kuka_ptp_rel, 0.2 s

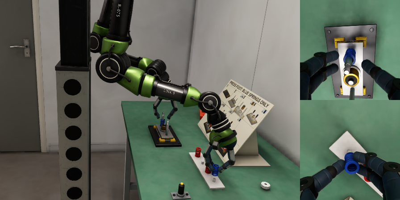R joints 19 -15 95 -16 -46 -154, 388 -345 867, -4 3 -100, -79 61 5, 12, tips 0 -15 144, 12 13 146, -12 15 146. L joints -37 -27 108 -22 -52 -143, 291 97 889, -8 3 -100, 99 -15 -8, 36, tips 0 27 146, 12 -26 147, -12 -26 147. Torso joints 816. Base. Camera -16 -1132 1366, 18 94 -30, 98 -17 7

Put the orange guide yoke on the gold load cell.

R: PTP_REL {A1 -5.80, A2 -3.43, A3 6.10, A4 -1.60, A5 -3.37, A6 3.00}
R: GRIP(0.0)
L: PTP_REL {A1 2.38, A2 -0.78, A3 2.27, A4 -4.23, A5 -5.12, A6 9.54}
L: GRIP(56.4)
L: SET_thumb({thumb_x 0.0, thumb_y 2.7, thumb_z 0.0})
L: SET_index({index_x 0.0, index_y -1.5, index_z 0.0})
L: SET_middle({middle_x 0.0, middle_y -2.7, middle_z 0.0})
